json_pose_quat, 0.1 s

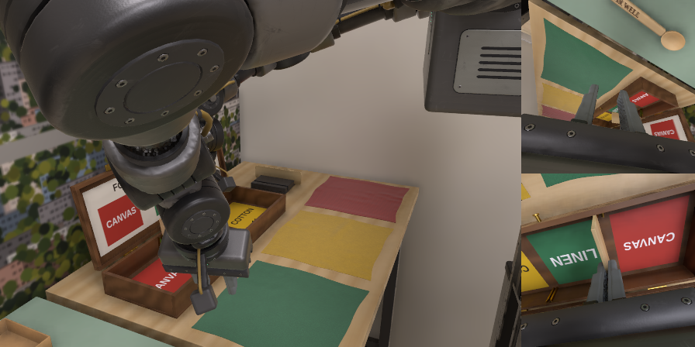R 570 -30 101, 13 -2 -99, 13 99 0, 3. L 387 254 173, 9 -49 -87, 98 18 0, 30. Base. Camera 151 756 553, 30 -89 -35, -95 -32 -1
{"right": {"position": [0.570, -0.030, 0.101], "rotation": [0.068, 0.066, 0.996, -0.004], "gripper": 0.003}, "left": {"position": [0.387, 0.254, 0.173], "rotation": [0.197, 0.617, 0.743, -0.167], "gripper": 0.030}, "base": [0.000, 0.000, 0.000]}

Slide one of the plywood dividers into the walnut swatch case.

{"right": {"position": [0.570, -0.029, 0.100], "gripper": 0.000}, "left": {"position": [0.387, 0.255, 0.173]}}
